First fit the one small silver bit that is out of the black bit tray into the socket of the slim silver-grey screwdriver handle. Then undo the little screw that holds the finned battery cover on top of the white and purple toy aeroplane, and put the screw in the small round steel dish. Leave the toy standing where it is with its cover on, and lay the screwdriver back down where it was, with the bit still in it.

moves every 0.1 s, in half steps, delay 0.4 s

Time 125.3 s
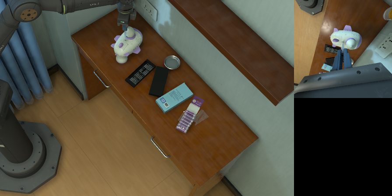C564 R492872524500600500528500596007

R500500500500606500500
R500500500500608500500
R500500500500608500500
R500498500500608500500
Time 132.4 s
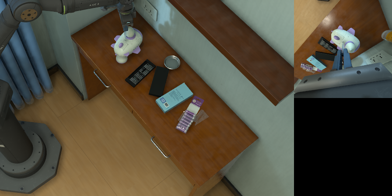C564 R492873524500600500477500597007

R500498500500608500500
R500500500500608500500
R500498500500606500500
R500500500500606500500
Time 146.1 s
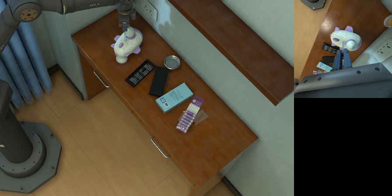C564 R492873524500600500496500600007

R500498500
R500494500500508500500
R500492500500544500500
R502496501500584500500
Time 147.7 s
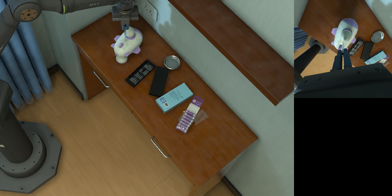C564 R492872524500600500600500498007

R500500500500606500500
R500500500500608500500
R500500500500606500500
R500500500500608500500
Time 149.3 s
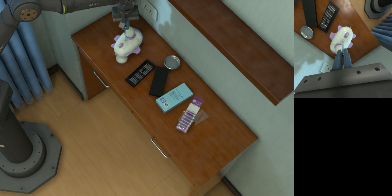C564 R492872524500600500401500487007

R500506500
R500508500
R500506500
R500504500500494500500
R500504500500480500500
R500504500500446500500
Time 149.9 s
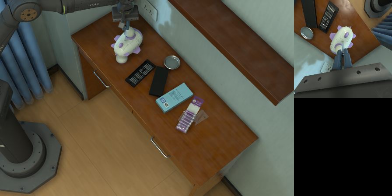C564 R492872524500600500401500488007

R500504500500412500500
R500504500500396500500
R500504500500394500500
R500504500500392500500
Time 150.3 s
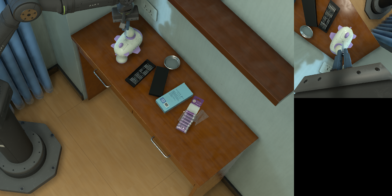C564 R492873524500600500402500481007

R500504500500394500500
R500504500500396500500
R500504500500396500500
R500504500500392500500
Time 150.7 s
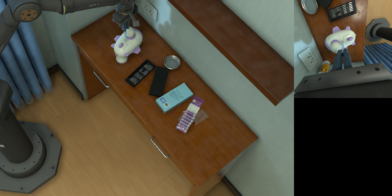C564 R492873524500600500438500421007

R500504500500394500500
R500504500500394500500
R500504500500394500500
R500504500500396500500
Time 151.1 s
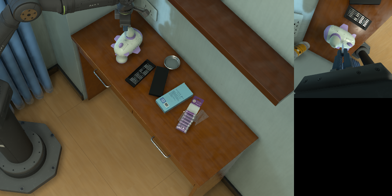C564 R492873524500600500512500401007

R500504500500392500500
R500504500500394500500
R500504500500396500500
R500504500500394500500
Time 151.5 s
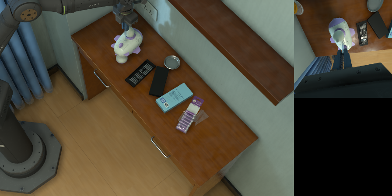C564 R492873524500600500579500438007

R500504500500392500500
R500504500500392500500
R500504500500394500500
R500504500500396500500
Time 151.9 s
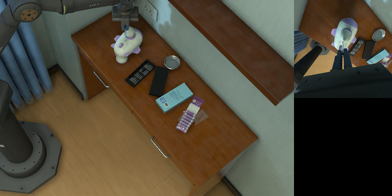C564 R492873524500600500599500512007

R500504500500394500500
R500504500501392498500
R500504500501400498500
R500504500500438500500
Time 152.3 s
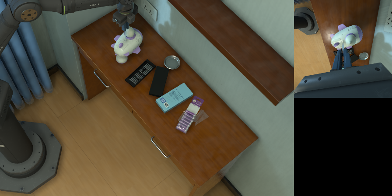C564 R492873524500600500561500580007

hold
R502504501500496500500
hold
hold
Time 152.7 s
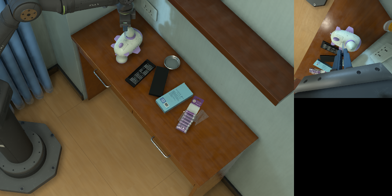C564 R492873524500600500488500599007

R500498500
R500494500501508498500
R500492500501546498500
R500496500500586500500
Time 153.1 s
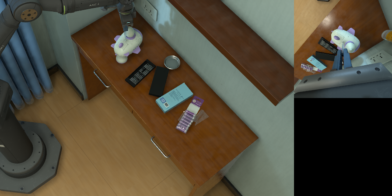C564 R492873524500600500478500597007

R500498500500606500500
R500500500500606500500
R500500500500606500500
R500500500500606500500
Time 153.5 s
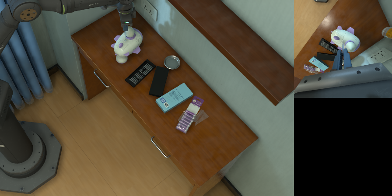C564 R492872524500600500491500600007

R500498500500606500500
R500498500500608500500
R500500500500606500500
R500500500500606500500
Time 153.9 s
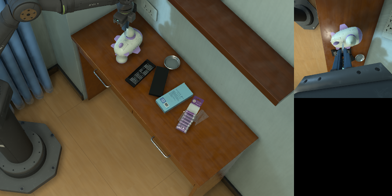C564 R492872524500600500565500576007

R499500502500608500500
R499500502500608500500
R500500500500606500500
R501500498500608500500
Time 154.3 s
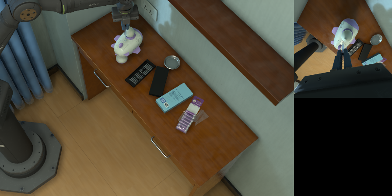C564 R492872524500600500600500507007

R500500500500606500500
R500500500500608500500
R500500500500606500500
R500500500500606500500
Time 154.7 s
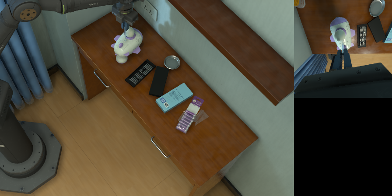C564 R492872524500600500574500433007

R500500500500606500500
R502500501500606500500
R502500501500608500500
R500500500501608498500
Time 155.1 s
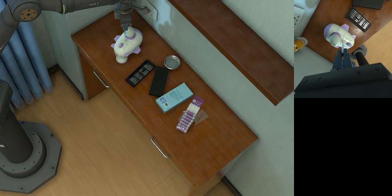C564 R492872524500600500503500400007

R500500500501606498500
R500500500500600500500
R500500500500564500500
R500500500500522500500
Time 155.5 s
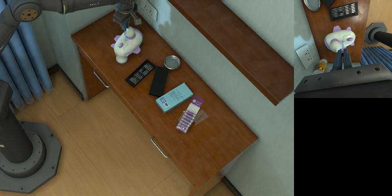C564 R492872524500600500430499428007

R500500500500504500500
R500500500
hold
hold
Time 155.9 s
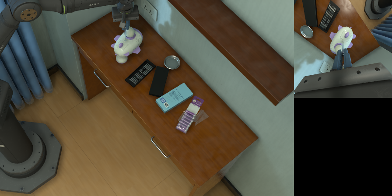C564 R492872524500600500401500486007

R500500500500538500500
R498500499500570500500
R498500499500552500500
R500500500500520500500
hold
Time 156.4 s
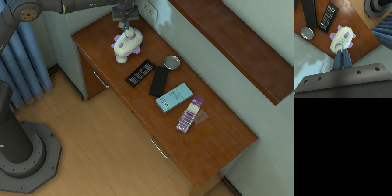C564 R492872524500600500400500491007

hold
hold
hold
hold
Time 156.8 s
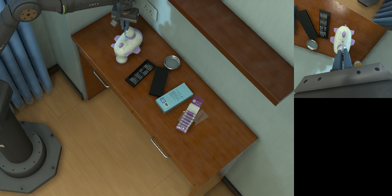C564 R492872524500600500403500523007

hold
R502500501
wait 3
R500502500
R500504500
R500506500
R500506500500498500500
R500504500500492500500
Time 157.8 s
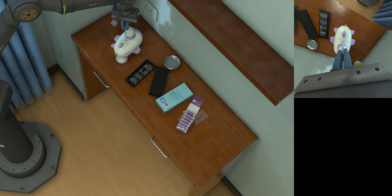C564 R492872524500600500403500523007

R500504500500480500500
R500504500500446500500
R500504500500412500500
R500504500500396500500
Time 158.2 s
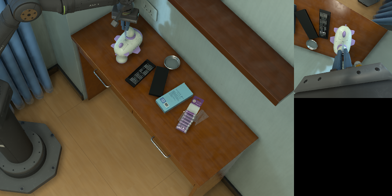C564 R492873524500600500402500521007

R500504500500392500500
R500504500500392500500
R500504500500392500500
R500504500500394500500
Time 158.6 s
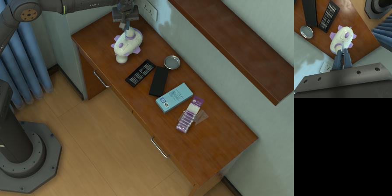C564 R492873524500600500403500476007

R500504500500396500500
R500504500500396500500
R500504500499394502500
R500504500500392500500
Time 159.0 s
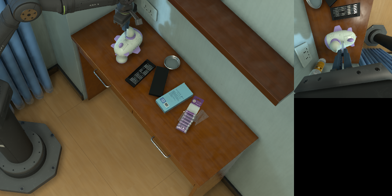C564 R492873524500600500451500413007

R498504499500394500500
R500504500500392500500
R500504500500396500500
R500504500500394500500
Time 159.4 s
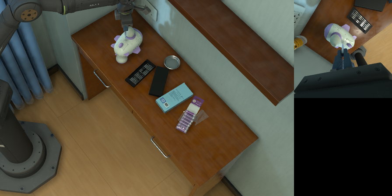C564 R492873524500600500526500403007

R500504500500394500500
R500504500500394500500
R500504500500392500500
R500504500500394500500
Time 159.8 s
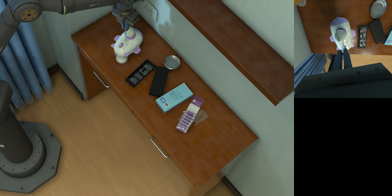C564 R492873524500600500587500451007

R500504500500394500500
R500504500500394500500
R500504500501394498500
R500504500501392498500
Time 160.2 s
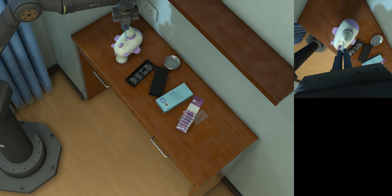C564 R492873524500600500596500528007

R500504500500400500500
R502504501500436500500
R500504500500476500500
hold
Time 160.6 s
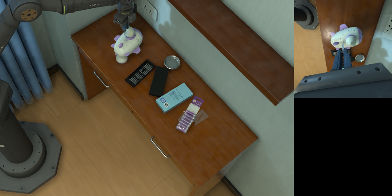C564 R492873524500600500549500587007

hold
R500498500
R500494500500508500500
R500492500500546500500
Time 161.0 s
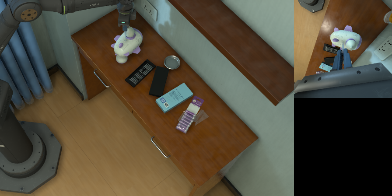C564 R492873524500600500512500599007

R502494501500586500500
R502498501500604500500
R500500500500606500500
R500500500500604500500
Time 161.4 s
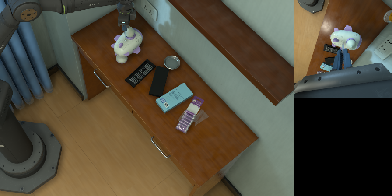C564 R492872524500600500518500598007

R500500500500608500500
R500500500500610500500
R500498500500606500500
R500498500500606500500
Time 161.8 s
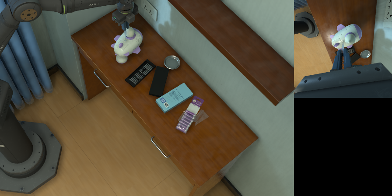C564 R492872524500600500581500559007

R500500500500608500500
R500500500499606502500
R500500500499606502500
R500500500500606500500
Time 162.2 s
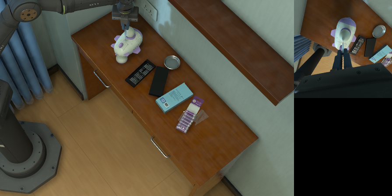C564 R492872524500600500598500483007

R500500500500606500500
R500500500500610500500
R500500500500608500500
R500500500498606499500
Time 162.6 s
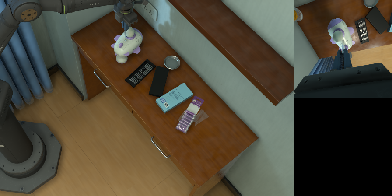C564 R492872524500600500557500418007

R500500500498610499500
R500500500500608500500
R500500500500608500500
R500500500500608500500
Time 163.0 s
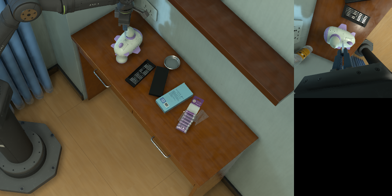C564 R492872524500600500480500402007

R500500500501606498500
R500500500501606498500
R500500500500600500500
R500500500499564502500
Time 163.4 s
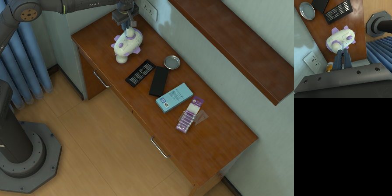C564 R492872524500600500415500447007

hold
hold
hold
hold
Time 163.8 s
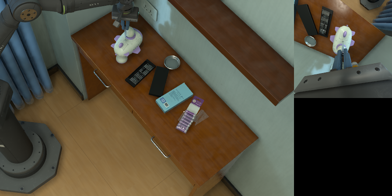C564 R492872524500600500402500518007

R500500500500476500500
R500500500500456500500
R500500500500468500500
hold
hold
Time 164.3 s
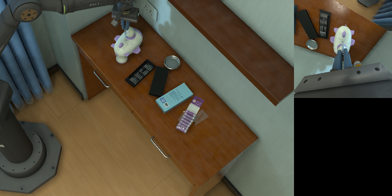C564 R492872524500600500402500520007

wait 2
R500502500
R500506500
R500508500
R500506500500498500500
R500502500500492500500
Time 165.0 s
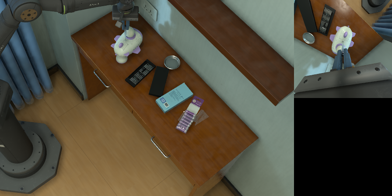C564 R492872524500600500400500501007

R500504500500478500500
R500504500500446500500
R500504500500412500500
R500504500500398500500
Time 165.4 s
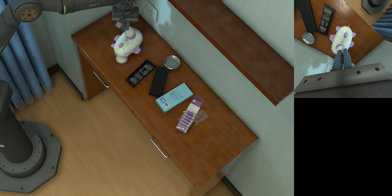C564 R492873524500600500400500501007

R500504500500392500500
R500504500500392500500
R500504500500392500500
R500504500500394500500
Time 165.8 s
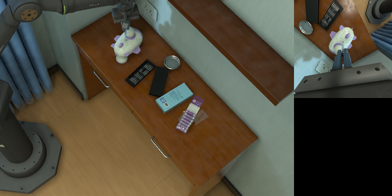C564 R492873524500600500407500464007

R498504499500392500500
R498504499499394502500
R500504500499394502500
R500504500500394500500
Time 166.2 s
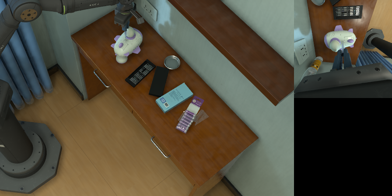C564 R492873524500600500460500408007

R500504500500392500500
R500504500500396500500
R500504500500396500500
R500504500500394500500
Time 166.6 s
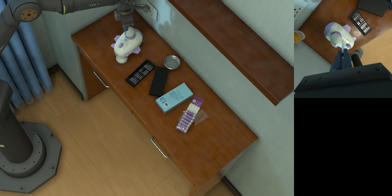C564 R492873524500600500537500407007

R500504500500392500500
R500504500500394500500
R500504500500394500500
R500504500500392500500
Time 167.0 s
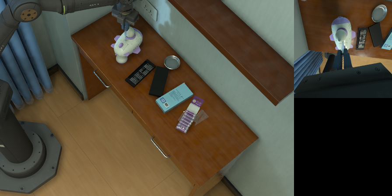C564 R492873524500600500592500461007

R500504500500394500500
R500504500500394500500
R500504500500392500500
R500504500500394500500
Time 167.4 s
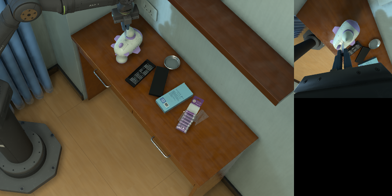C564 R492873524500600500592500539007

R500504500500400500500
R500504500500438500500
R500504500500476500500
hold
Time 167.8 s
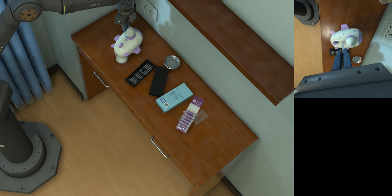C564 R492873524500600500538500593007

hold
R500498500
R500494500500510500500
R500492500500546500500
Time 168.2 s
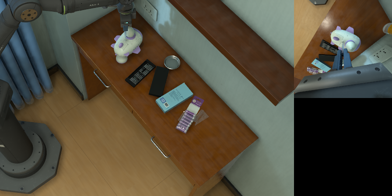C564 R492873524500600500490500600007

R502496501500584500500
R502498501500602500500
R500500500500604500500
R500498500498608499500
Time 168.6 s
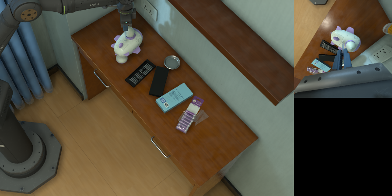C564 R492872524500600500493500600007

R500500500498608499500
R500500500500608500500
R500500500500606500500
R500498500500606500500
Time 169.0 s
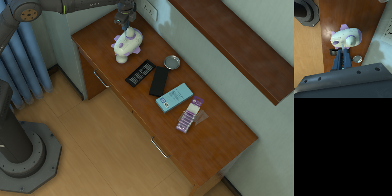C564 R492872524500600500558500582007

R500500500500606500500
R500500500500608500500
R500500500500606500500
R500500500500606500500
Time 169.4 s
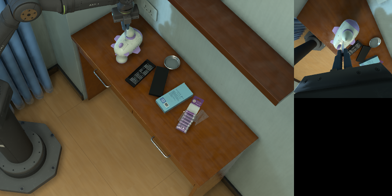C564 R492872524500600500599500515007

R500500500500606500500
R500500500500606500500
R500500500500606500500
R500500500500608500500
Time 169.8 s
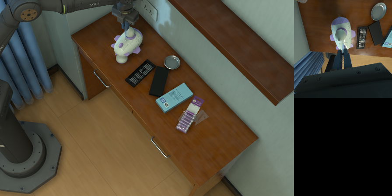C564 R492872524500600500580500440007

R500500500500606500500
R500500500500606500500
R500500500500608500500
R500500500500608500500
